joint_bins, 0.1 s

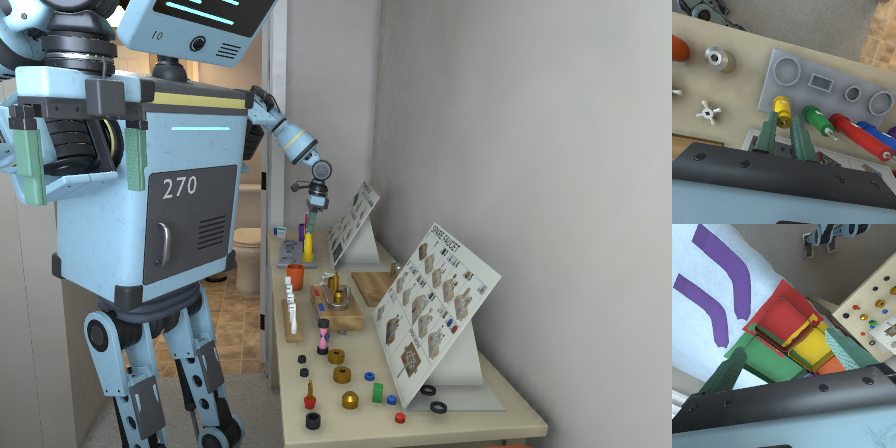R joints 122 77 -84 110 -74 115 -143, 337 -428 1232, 0 0 -100, 0 100 0, 110. L joints 66 129 -104 111 100 -57 12, 14 626 936, -15 -10 -98, -59 81 1, 20. Torso joints 514. Base. Camera 809 -761 1317, -44 87 -22, 89 45 4

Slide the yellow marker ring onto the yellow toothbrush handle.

128 128 128 128 128 128 128 255 130 134 124 134 119 141 132 1 128 128 128 128
